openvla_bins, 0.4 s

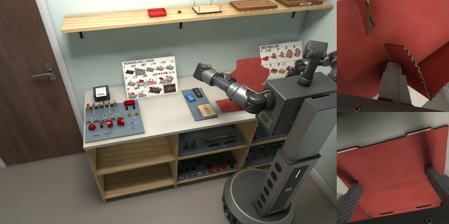R 888 -131 1987, -32 76 57, 23 65 -73, 100. L 547 -67 1864, 46 47 75, 84 5 -54, 0. Base. Camera 2037, 0 -75 -66

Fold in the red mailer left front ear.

128 128 128 128 128 128 232 146 124 130 107 121 125 1 128 128 128
